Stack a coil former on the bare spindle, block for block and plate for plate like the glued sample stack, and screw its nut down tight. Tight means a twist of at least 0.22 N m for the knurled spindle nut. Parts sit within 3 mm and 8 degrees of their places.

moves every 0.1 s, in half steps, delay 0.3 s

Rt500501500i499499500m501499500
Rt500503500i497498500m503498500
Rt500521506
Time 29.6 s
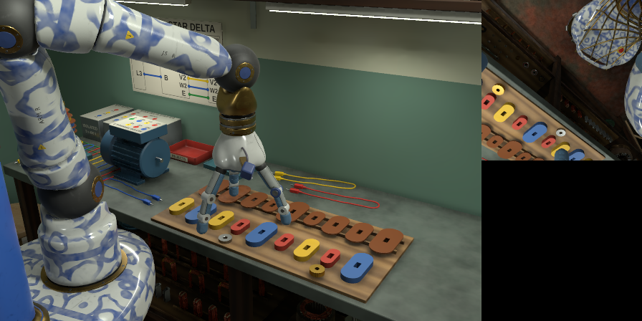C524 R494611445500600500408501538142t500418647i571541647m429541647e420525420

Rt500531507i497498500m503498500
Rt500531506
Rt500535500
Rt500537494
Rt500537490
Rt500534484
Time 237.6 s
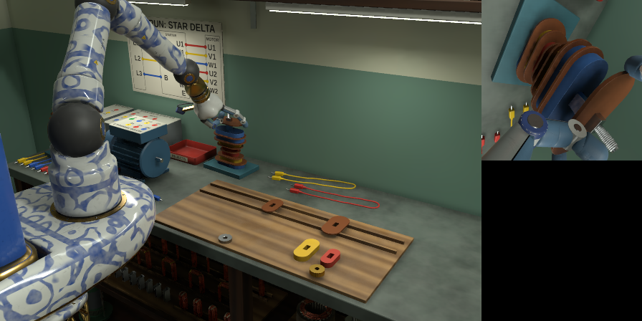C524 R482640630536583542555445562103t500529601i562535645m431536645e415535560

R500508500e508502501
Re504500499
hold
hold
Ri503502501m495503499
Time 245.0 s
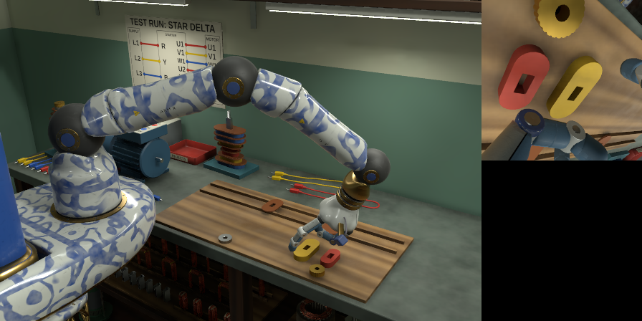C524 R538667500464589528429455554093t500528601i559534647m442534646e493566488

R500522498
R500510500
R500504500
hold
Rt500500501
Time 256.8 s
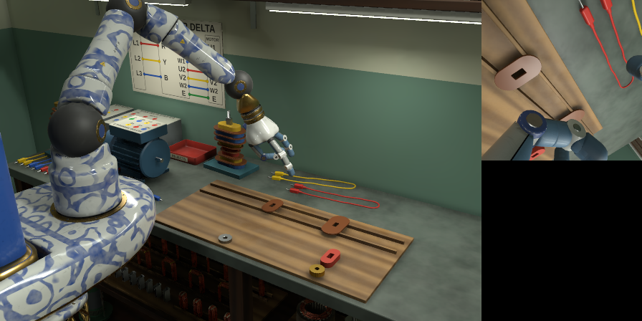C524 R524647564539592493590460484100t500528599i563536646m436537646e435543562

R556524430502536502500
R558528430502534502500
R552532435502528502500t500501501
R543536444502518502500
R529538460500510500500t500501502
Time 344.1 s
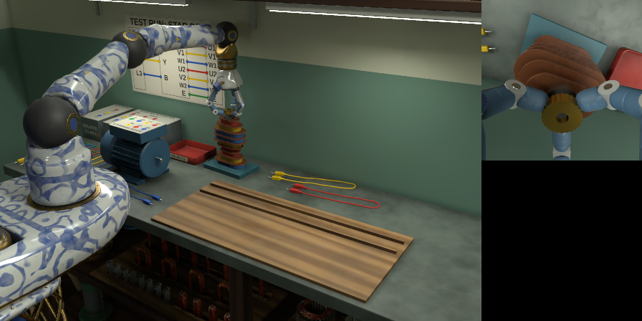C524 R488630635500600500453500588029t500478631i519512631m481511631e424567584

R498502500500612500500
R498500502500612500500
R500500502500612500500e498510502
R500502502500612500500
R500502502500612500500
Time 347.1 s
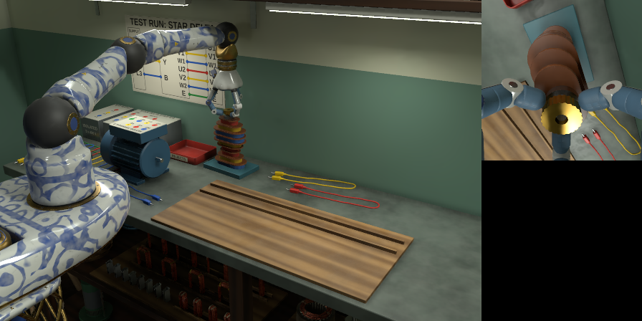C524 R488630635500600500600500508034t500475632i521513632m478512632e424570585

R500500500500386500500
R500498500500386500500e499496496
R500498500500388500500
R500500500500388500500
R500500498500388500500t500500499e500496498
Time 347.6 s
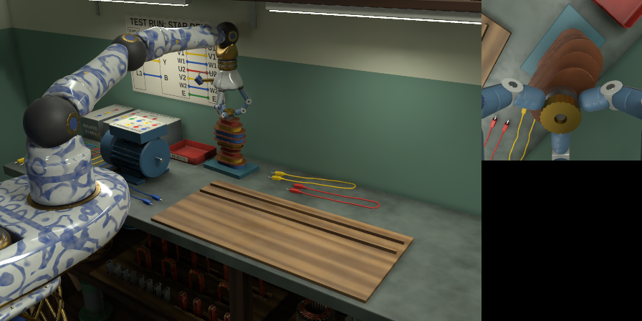C524 R488630635500600500543500590034t500475632i521513632m478512631e424568584

R500500498500390500500
R500500500500388500500
R500498500500388500500m500501500e500494498
R500498500500386498500t500500501
R498500500500388498500
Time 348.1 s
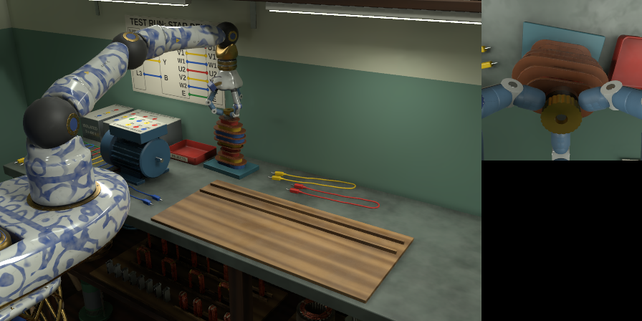C524 R488630635499600500436500577034t500475631i521514632m478512631e425566583

R500500500500392500500
R500498500500406500500e502496498
R500498500500428500500
R498500500500458500500
hold
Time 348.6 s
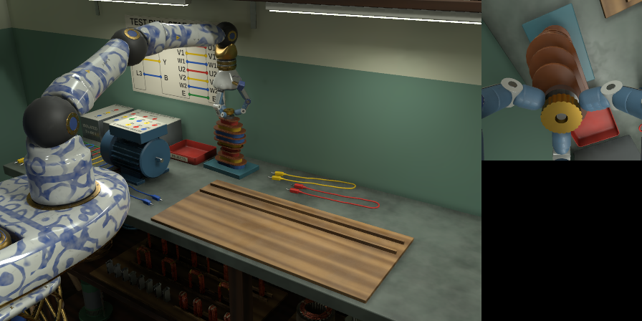C524 R488630635500600499400500495035t500475632i521514632m478512631e426565583

Ri500499499
hold
Rt500502501i502499501m501500501
Rt500504501m503498501
hold
Rt500501499i498499499m501499499
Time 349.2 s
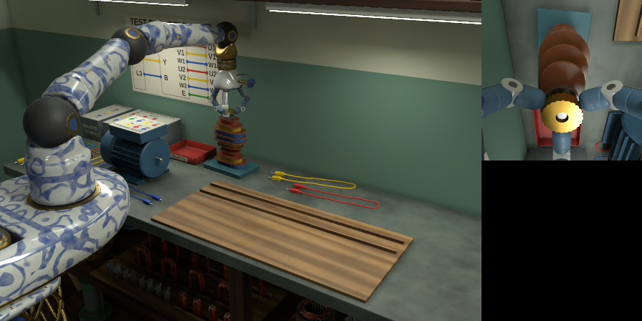C524 R488630635500600500408500462034t500475632i521513632m478513632e425564583

Rt500503497i493496496m504498496
Rt500506495i489494494m508496494
R500500500500504500500t500507496m508495495
R500500500500522500500t500504498i495497497m504498498
R500500500500548500500t500503499
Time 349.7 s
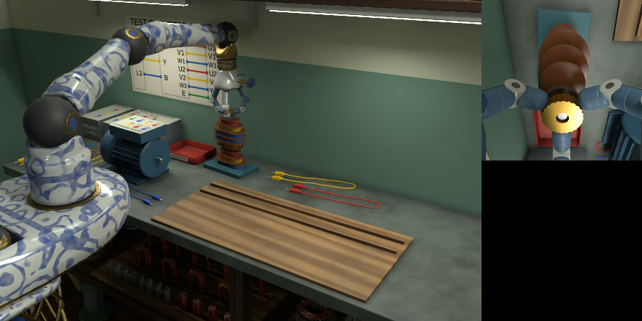C524 R488630635500600499408500462030t500478632i520512631m481511631e426564583

R500500500500578500500
R500500500500600500500t500504498i494497497m504497498e495512505
R500500500500610500500t500505498i493496497m505496498
R500500500500612500500t500506497i492496496m506496497
R500500498500614500500i491495496m507496497
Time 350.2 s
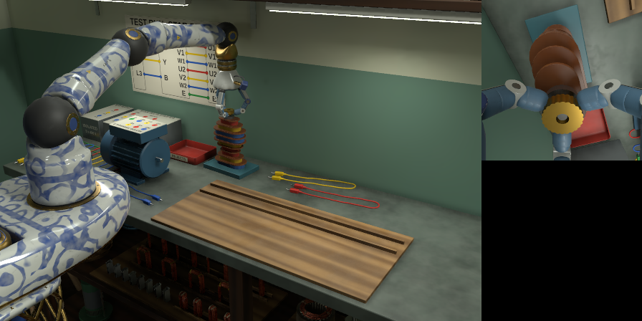C524 R488630635500600499401500514030t500478632i521511631m481511631e425566583

R500500500500614500500i491496495e497510504
R498500500500612500500
R498500500500612500500
R500500500500612500500
R500500500500612500500e498510502
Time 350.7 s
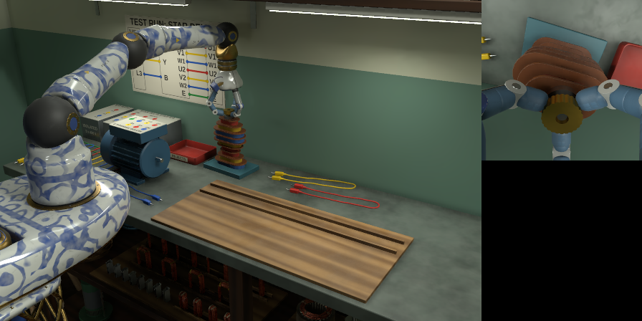C524 R488630635500600499462501593029t500478632i520511631m481510631e424567584

R500500500502614500500
R498500502500614502500
R498500502500612502500e500510502
R500500502500612500500i492495496m507495496
R500500502500612500500
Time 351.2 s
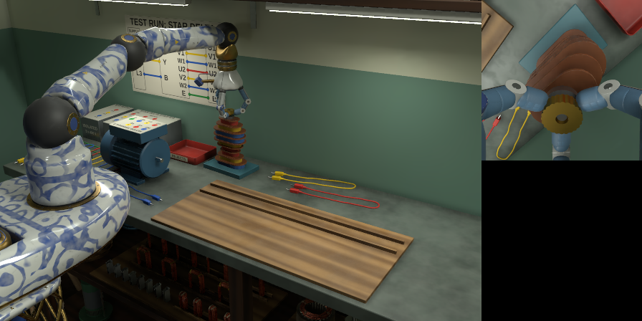C524 R488631635500600500560500580029t500478632i520511631m481510631e424569585

R500500502500612500500
R500500502500612500500e494510503
R500500502500610500500
R500500502500594500500
R500500500500570500500
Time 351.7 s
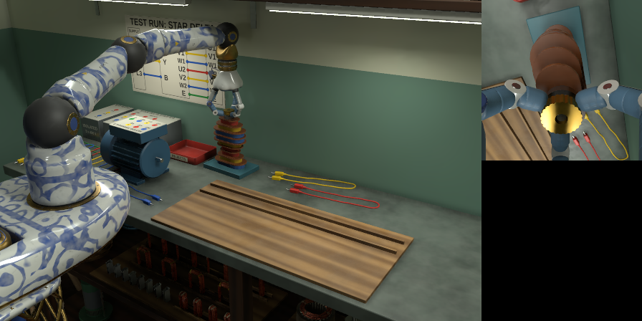C524 R488631635500600500599500489029t500478632i519511631m480510631e423571585

R500500502500542500500
hold
hold
hold
Rt500503499i496497498m504498498
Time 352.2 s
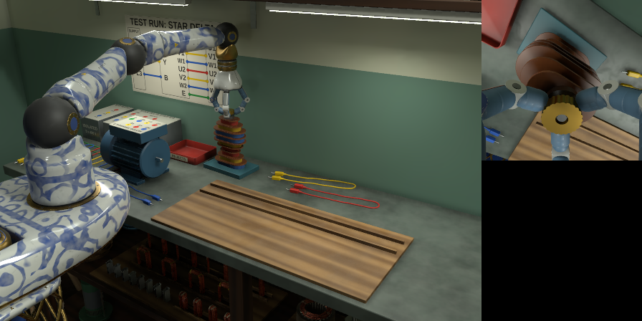C524 R488631635500600500579500439029t500478632i519511631m480510631e423571586

Rt500499500i499500500m501500500
Ri501500500m499500500
R500500500t500498500i501501500m499500500
Ri502500500m499500500
hold
R500500500500486500500
R500500500500464500500
R502500500500438500500i499500500e500502498
R502498500500410500500m501501499
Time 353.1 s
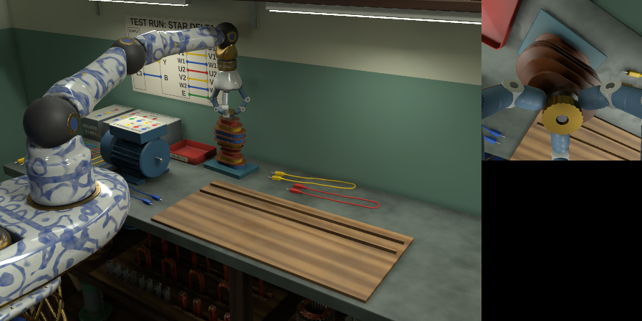C524 R488631635500600500580500440034t500476632i522512632m478511632e423571586

R500500500500394500500
R500500500502388500500e498496498
R500498500500388500500
R500498500500386500500
R500498498500386500500m500499500
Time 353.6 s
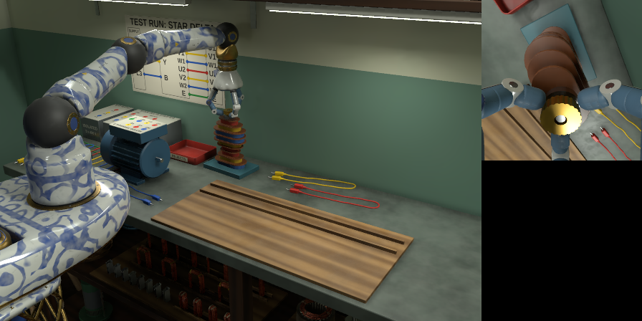C524 R488631635499600500600500508034t500475632i521512632m478512631e424570585

R500500498500388500500e498500498
R500500500500388500500t500500499
R500500502500388500500
R500498500500386500500
R500498498500388500500
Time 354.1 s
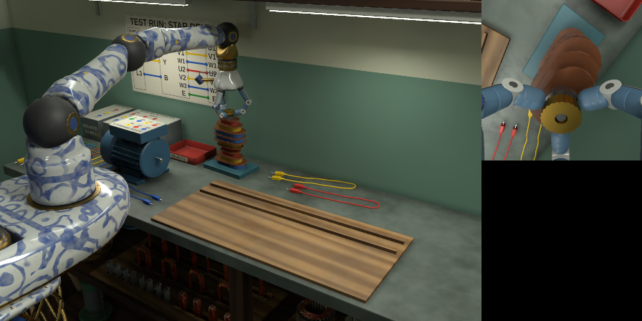C524 R488630635499600500552500585033t500475632i521512632m478511631e424569585

R500500500500388500500e498498498
R500500500500388498500
R500500500500388498500i500500499
R500500498500388500500
R500498500500388500500e502494498
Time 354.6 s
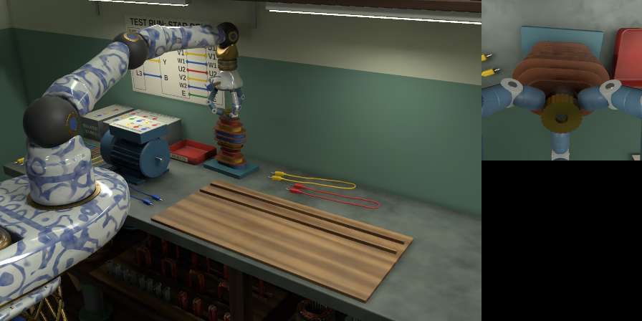C524 R488630635499600500453500588034t500475631i521513632m478511631e425567584

R500498500500386500500
R498500500500398500500
R500500500500416500500
R500498500500444500500i500499500
R500498500500474500500e498502500
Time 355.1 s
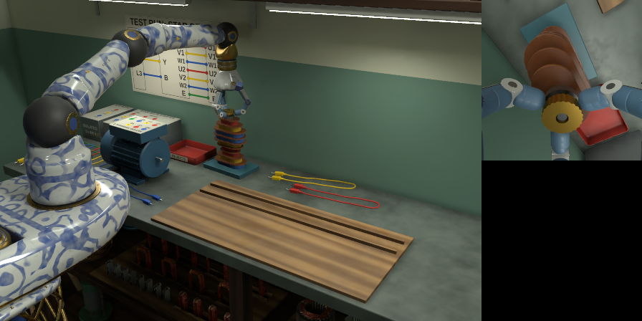C524 R488631635500600499400500495034t500475631i521513631m478511631e425565583

hold
hold
hold
Rt500504501i501501501m503500501
Rt500502500i498499500m502501500
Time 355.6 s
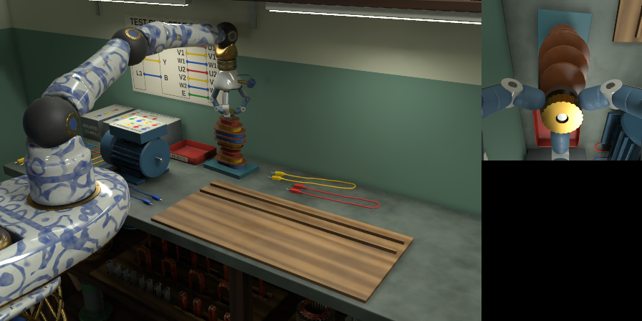C524 R488630635500600499408500461034t500475631i521512631m478511631e426565583

Rt500504499i494497498m505498498
Rt500504498i493496497m506497497
R500502500500514500500t500505498i493496497m507496497
R500502500500536500500
R500502500500562500500
R500502500500590500500
R500502500500606500500t500505498i492496496m506496497e495512505
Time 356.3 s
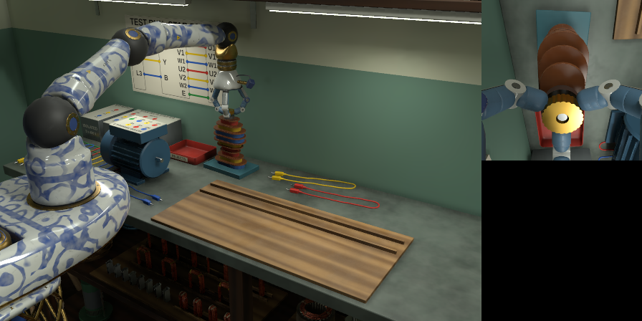C524 R488631635500600499404500473029t500478631i520511631m481511631e426565583

R500502500500612500500t500506497i491495495m507495496
R500502500500612500500t500507497i490495495m508494496
R500502500500614500500
R500502500500612500500e497512504
R500502500500612502500
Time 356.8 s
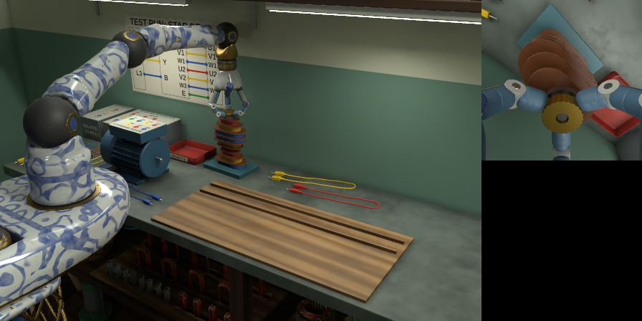C524 R488631635500600499415501553029t500478631i520511631m481510631e425566584

R500502500500614502500
R500502500500614500500
R500502500500612500500e495510505
R500502500500612500500
R500502502500612500500
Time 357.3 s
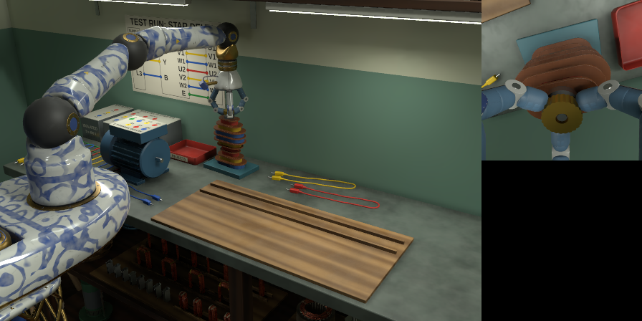C524 R488631635500600500513500599029t500478632i519511631m481510631e425568584

R500502502500612500500
R500502502502612500500e493508505
R500502502502614500500
R500502502500610500500
R500502502500612500500e496508502
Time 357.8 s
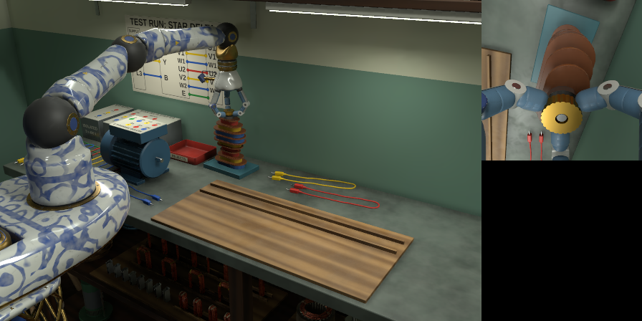C524 R488631635500600500587500548029t500478632i519511631m481510631e424569585

R500502502500602500500
R500502502500586500500
R500502500500558500500i492494496m509495495
R500502500500526500500
hold
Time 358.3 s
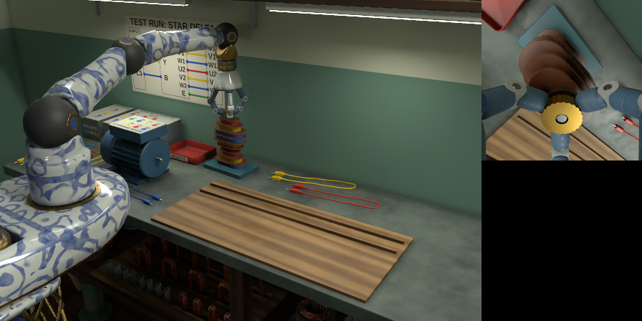C524 R488631635500600500586500448029t500478632i519512631m480510631e423571586

hold
Rt500505497i494495496m506496496
Rt500502499i498498499m502498499
Rt500499500i500501500m499500500
Rt500499500i501501500m499501500
Rt500498500i501501500m499501500
Ri501500500
R500500500500496500500i501500500
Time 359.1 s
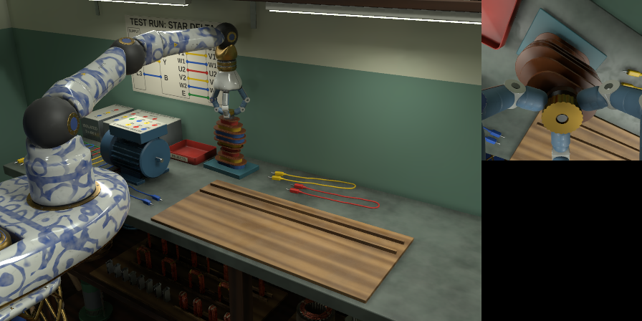C524 R488631635500600500579500439031t500477632i520512632m479511632e423571586

R500498500500476500500
R500498500500452500500e500502500
R502500500500422500500
R500500500500398500500
R500498500500388500500e502496498
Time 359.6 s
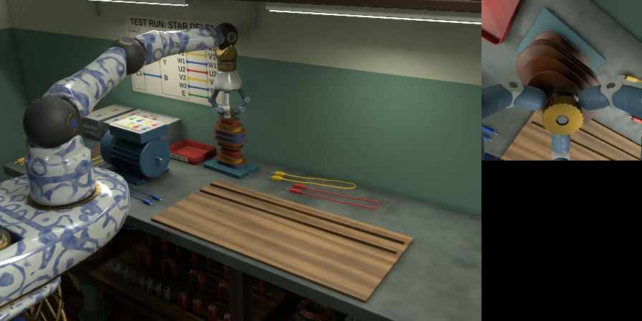C524 R488631635500600500588500453034t500475632i522513632m478512632e423571586

R500498500500390500500
R500500500500388500500
R500500500500388500500e502494498
R500500500500386500500
R500500500500388500500
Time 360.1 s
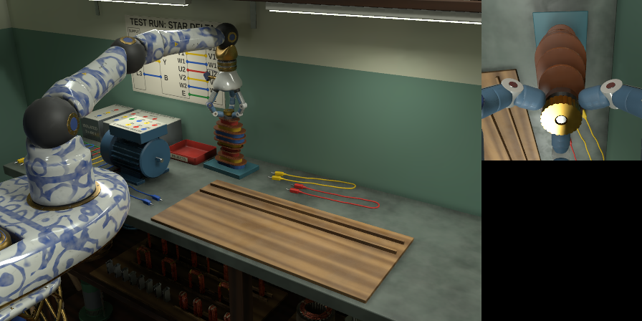C524 R488631635500600500588500548034t500475632i522513632m478512632e424570585

R500498500500388500500e502498498
R500498500500388500500
R498500500500388500500
R500498500500388500500
R500500500500388500500e500498498
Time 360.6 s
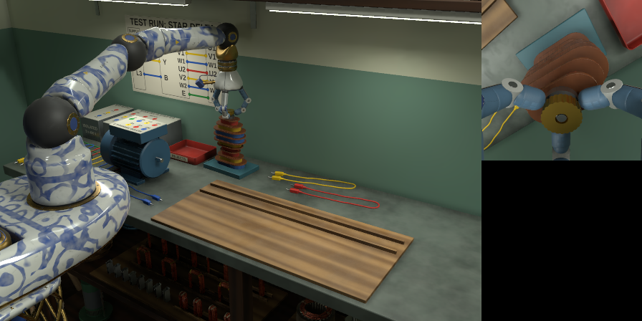C524 R488631635500600500513500599034t500475632i522513632m478512632e424569585

R500500500500386500500
R500500500500386500500
R500498500500388498500
R500498500500388498500e496494499
R498500500500392500500
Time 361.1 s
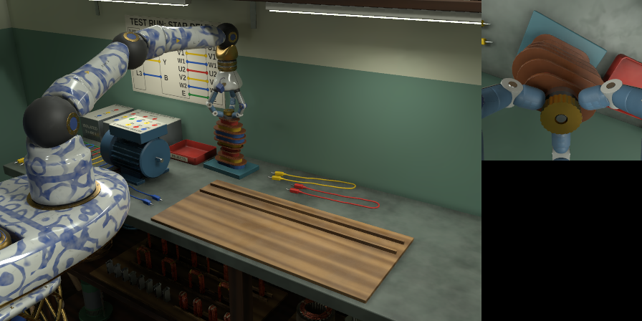C524 R488631635499600499415500553034t500475632i522513632m478512632e425567584

R500500500500406500500
R500498498500428500500
R500498498500460500500
R500500500500486500500m499500500
hold
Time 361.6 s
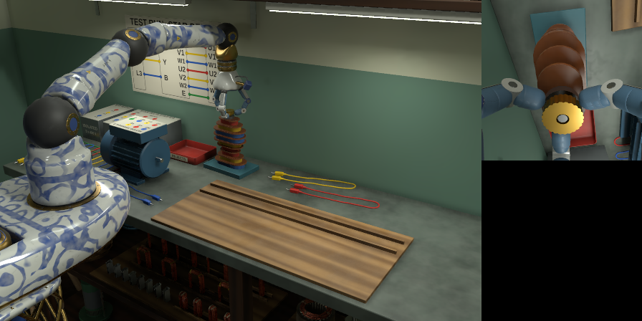C524 R488631635500600499404500473034t500475632i522513632m478512632e425565583

Rt500499500m499501500
Rt500502501i498499501m502500501
Rt500501500i499499500m501501500
Rt500503499i496497498m505498498
Rt500499500i500499500m503499500
Rt500502500i497498499m502498500
Rt500504499i494497498m504497498
R500500500500504500500t500506498i492496496m506496497
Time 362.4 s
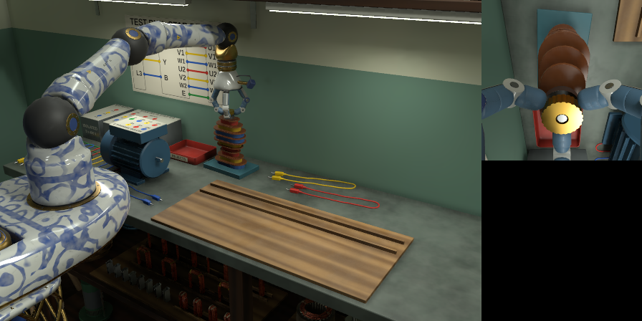C524 R488631635500600499408500462032t500476632i521512632m480512632e426564583

R500500500500524500500m506497496
R500502500500548500500e495510505
R500502500500576500500
R500502500500600500500m506496496
R500502500500610500500t500505497i492496496m507495496
R500500500500612500500t500506497i491495495m508494496e499512504
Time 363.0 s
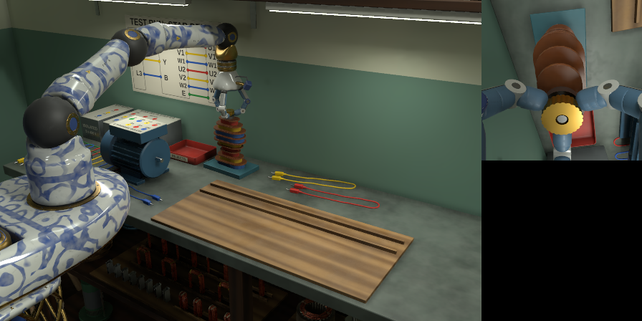C524 R488631635500600499401500486029t500478632i520511632m481512631e425565583

R500500500500612500500m508494495
R500500500500614500500t500506497i490495495
R500500500500614502500
R500500500500614502500e498512502
R500500500500612500500
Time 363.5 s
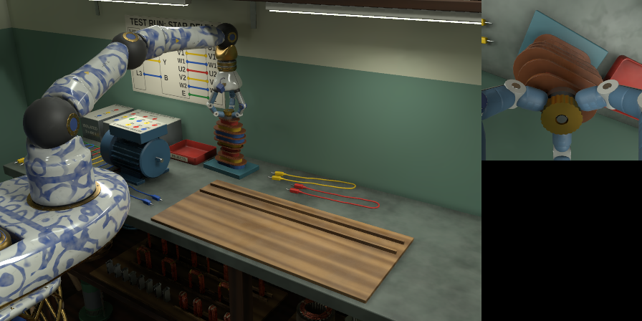C524 R488631635500600499443501582029t500478632i520511632m481511631e425567584

R500500500500614500500
R500500500502614500500
R500500500500612500500e494508503
R500500500500612500500
R500500500500612500500
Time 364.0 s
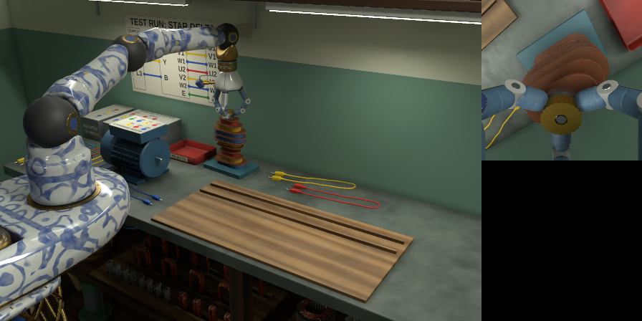C524 R488631635500600500542500591029t500477632i519511632m481511631e424569585

R500500500500614500500
R500500500500612500500e497512504
R500500500500612500500
R500500502500610500500
R500500500500594500500
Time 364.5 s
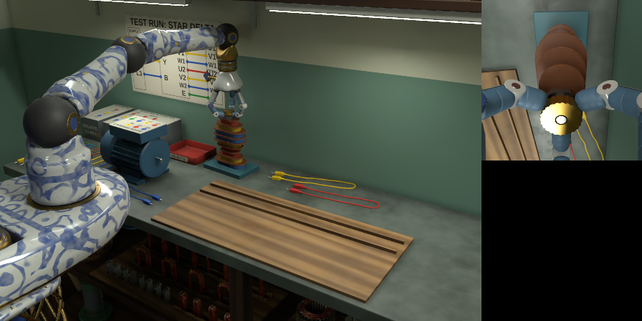C524 R488631635500600500598500519029t500477632i519511632m481511631e424570585

R500500500500572500500
R500500502500542500500t500505497i493497496m507495496
Ri493499497m505494497
Ri492499496m506493496
R500500500t500506497i490499496m507491495
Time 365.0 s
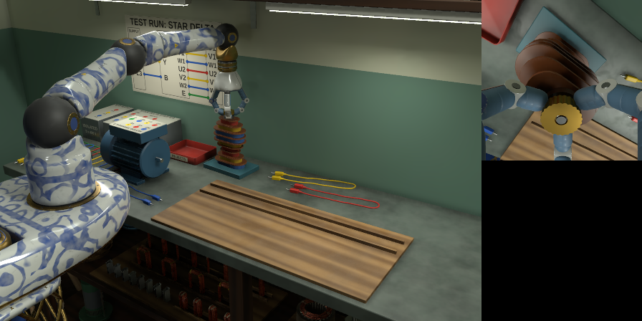C524 R488631635500600500581500441029t500478632i520509632m481512631e423571586

Ri490499495
Rt500505498i492499497m506493496
Rt500502499i497499499m502498499
Rt500499500i501500500m500501500
Rt500498500m499501500
Rt500498500i502501500m499501500
hold
R500500500500498500500m499500500
R500500500500478500500
R500500500500452500500e500502500
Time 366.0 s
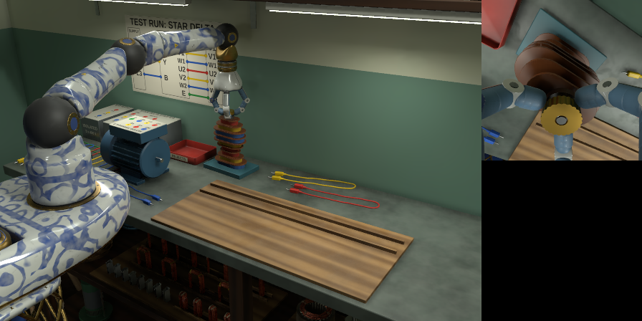C524 R488631635500600500580500439033t500475632i522510632m479514632e423571586

R500498500500422500500
R500498500500400500500i500501500
R500498498500392500500t500499500i500502500e500496498
R500498500500390500500m500499500
R498500500500388500500
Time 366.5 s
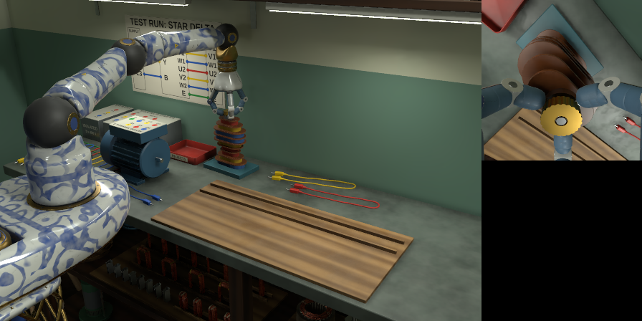C524 R488631635500600500598500478034t500475632i522510632m478514632e424571585

R500500500500388500500e500496498
R500500500500388500500t500500501m499500501
R500500500500388500500i500501501
R500498500500388500500e502496498
R500498500500392500500i500501500
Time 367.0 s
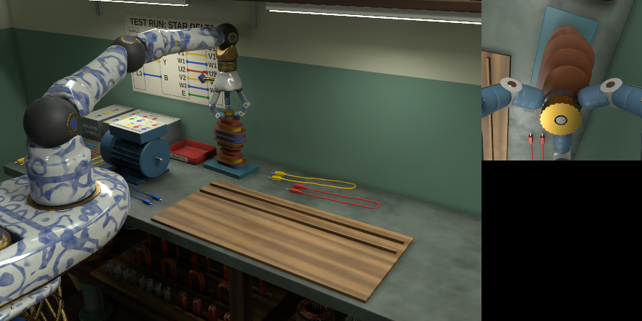C524 R488631635500600500570500572035t500474632i522512632m478513632e424570585

R500498500500408500500
R500498498500428500500
R500500498500458500500
hold
R500500500
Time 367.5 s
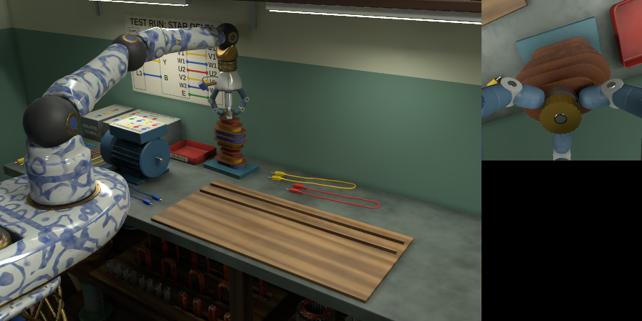C524 R488631635499600500483500599036t500474633i522513632m477513633e425568584

hold
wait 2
Rt500504500i496498500m504497500
Rt500502499i497498499m503498498
Rt500502500i499499500m502499500
Rt500501499i499499499m502499499
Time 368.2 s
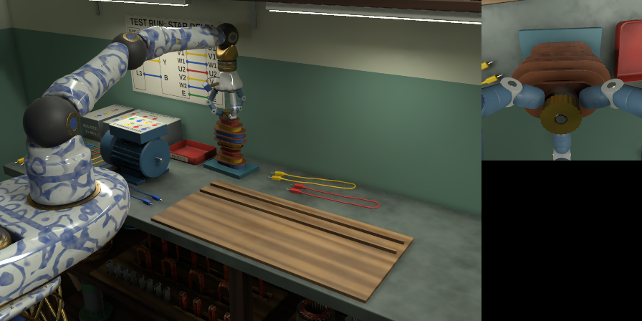C524 R488631635499600500472500596036t500474633i522513632m478513633e425568584

Rt500504498i495497497m506497497
Rt500507496i490494494m510494494
R500500500500504500500t500508496i490494494m510494494
R500500500500514500500
R500500500500516500500i491495495
R500500500500510500500
Ri490496495m508493495
hold
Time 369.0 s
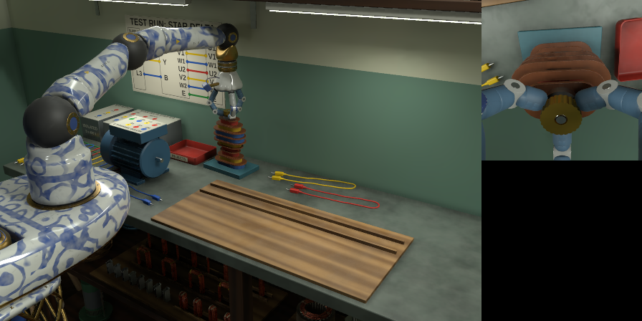C524 R488631635499600500476500597029t500477632i519510631m481512632e425568584

hold
R500500500500522500500t500512493i483493489m514489489e496508502
R500500500500540500500t500518488i476489481m522485481
R500500500500530500500t500518488i475489481
Rm521483481
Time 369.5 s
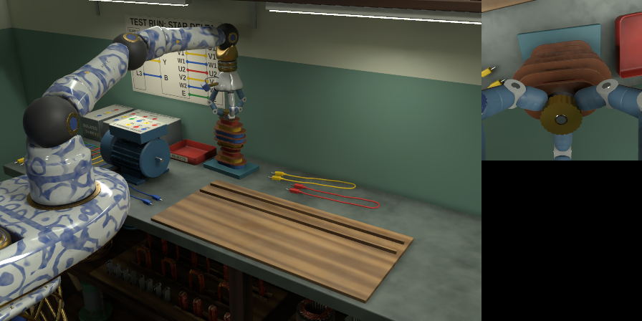C524 R488631635499600499482500598029t500477632i520510631m482512632e425568584

Ri473490480
Ri473491480m520482481
R498500500502506500500
R498500500500524500500
R498500500500540500500
R498500500500532500500t500518488i472492480m519480481
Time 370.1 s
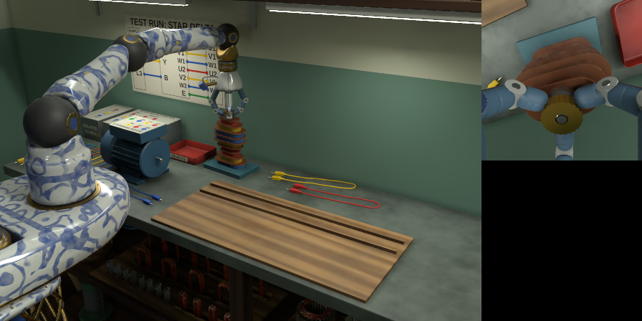C524 R488631635499600499498501600029t500478632i521508631m483513631e425569584

hold
Ri472495480m518477480
hold
R500500500500506500500
R500500500500524500500i472496481m517476480
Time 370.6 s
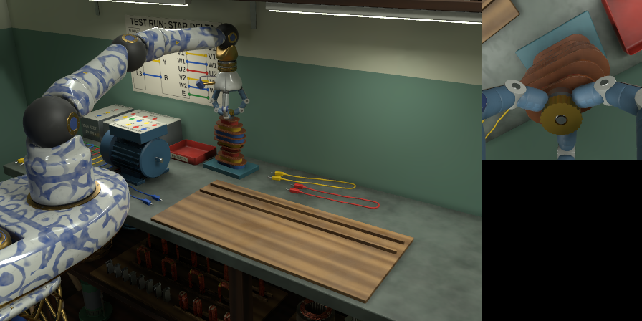C524 R488631635500600500517500599029t500478632i521507631m484515632e424569585

R500500500500540500500
R500502500500532500500
Rt500518488i474496482m515474480
hold
Rt500517489i475496483
R500502500500508502500
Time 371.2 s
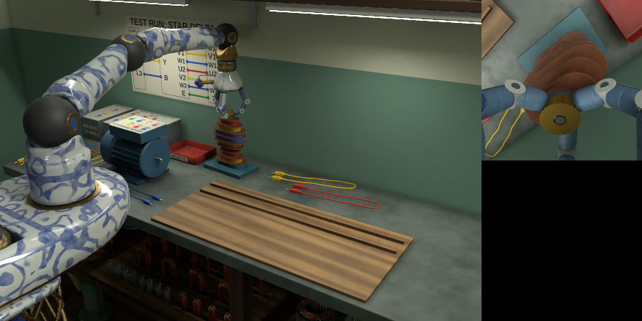C524 R488631635500600500535500594028t500477632i519508631m484516632e424569585

R502502500500526502500i475497483m514473480
R500502498500542500500
R500502498500532500500e494506503
R500502500500514500500t500518488i476492483m517478481
Rt500519488i476491482
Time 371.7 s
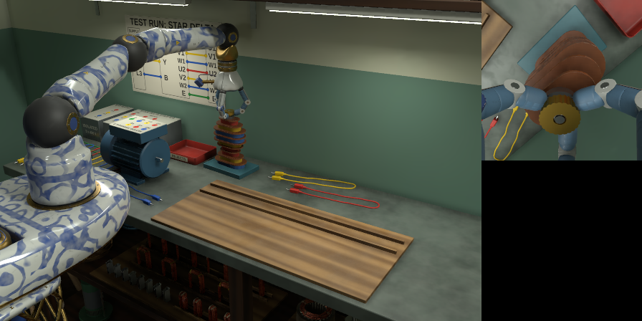C524 R488631635499600500545500590028t500477632i518511631m484514632e425569585

hold
Rt500515491i481491487m517487486
Rt500505497i493497496m506494496
Rt500499500i500500501m500500501
R498502500t500498500i501501500m499500500
Rt500498500i501502500m498500500
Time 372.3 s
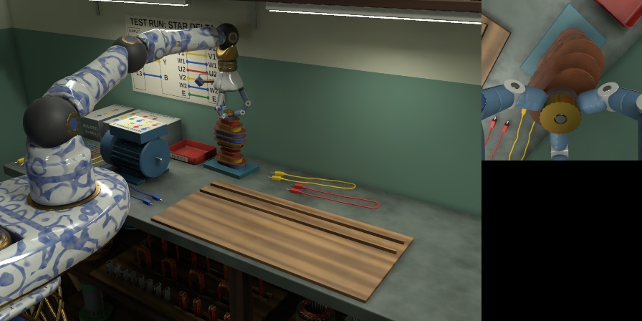C524 R488631635500600500552500585028t500477632i518512631m481509632e424570585

R500500500500502500500t500498500i502502500m498500500
R500500500t500495500i505503500m495503499
Ri506502500m494504499
Rm496504500
Ri503500501
